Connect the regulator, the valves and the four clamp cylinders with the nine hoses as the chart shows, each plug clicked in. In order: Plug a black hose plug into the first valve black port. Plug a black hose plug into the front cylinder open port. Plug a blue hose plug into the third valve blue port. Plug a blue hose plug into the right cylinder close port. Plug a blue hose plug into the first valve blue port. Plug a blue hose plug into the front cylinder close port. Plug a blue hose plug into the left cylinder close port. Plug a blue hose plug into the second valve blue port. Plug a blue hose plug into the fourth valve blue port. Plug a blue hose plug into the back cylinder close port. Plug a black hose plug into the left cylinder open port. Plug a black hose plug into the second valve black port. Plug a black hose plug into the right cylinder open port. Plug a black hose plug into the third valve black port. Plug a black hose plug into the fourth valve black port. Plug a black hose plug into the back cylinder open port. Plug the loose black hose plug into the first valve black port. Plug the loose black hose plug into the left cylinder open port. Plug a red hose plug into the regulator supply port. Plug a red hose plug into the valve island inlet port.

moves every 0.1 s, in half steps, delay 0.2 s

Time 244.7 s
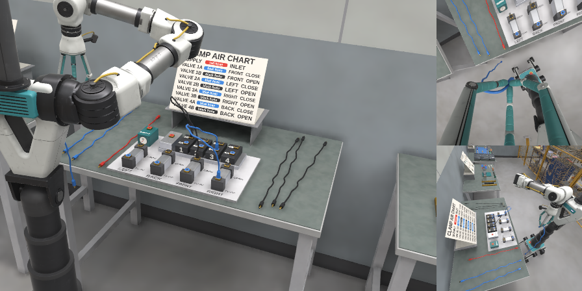C529 R390643587492599512534514407004t500490699i506503698m493505700e480593583

R568560489498456488500
R574566496498458488500
R583572507497458490500
R589576518495460491500
R593578525495462494500
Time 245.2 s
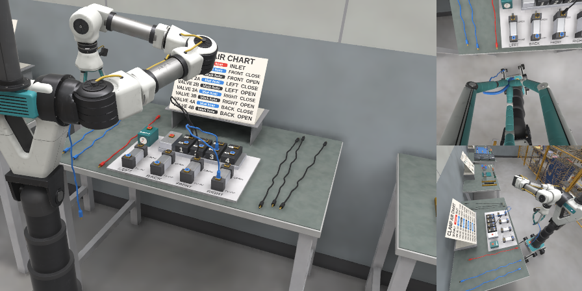C529 R403655584496599510560510421004t500490699i506503698m493505700e492602577

R594580527495462494500
R589582531495462494500
R583584539495464494500
R571582553495470494500e534536447
R558576569495478497500
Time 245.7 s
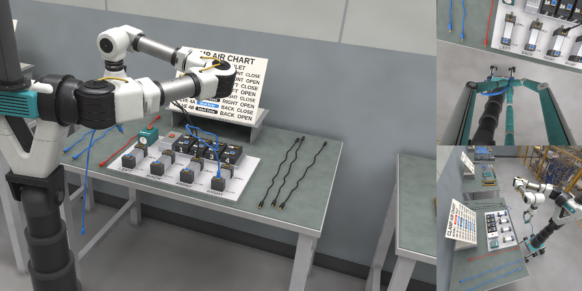C529 R423671589499600505580504440004t500490699i506503698m493505700e507616562

R542570587494486499500
R529566603493492501500
R521562612493496501500
R520562617494500502500
R522556616495502504500
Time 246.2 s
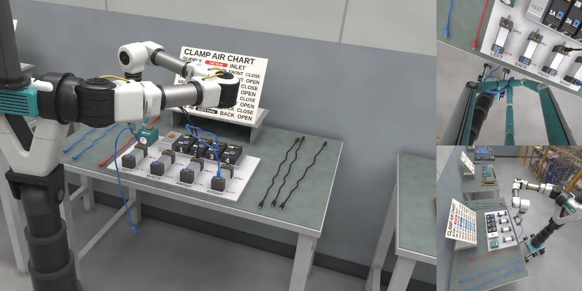C529 R436689606500600499589500454004t500490699i506503698m493505700e509623558

R528552617495502507500
R534542619495502509500
R538534621496504511500
R543528617496506511500
R546522607497506513500
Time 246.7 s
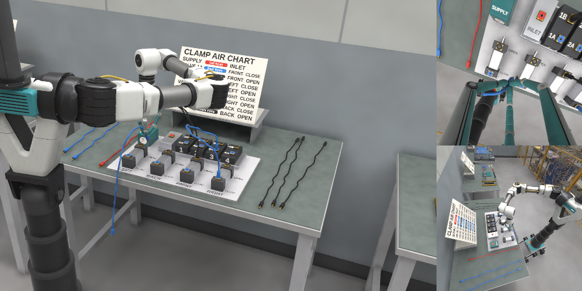C529 R440699628497600494588500453004t500490699i506503698m493505700e502629567

R551516585497504513500
R553508560498504510500
R541502531
hold
hold
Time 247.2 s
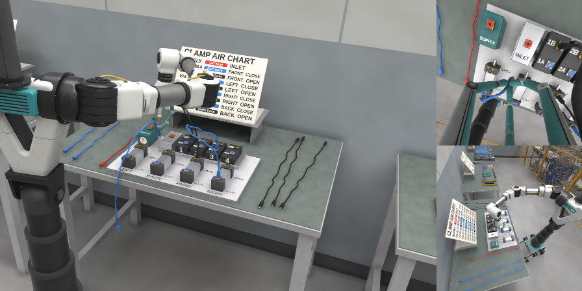C529 R451704649487599490586506450004t500490699i506503698m493505700e495631574

hold
hold
R499498498
hold
R500498500501500502500
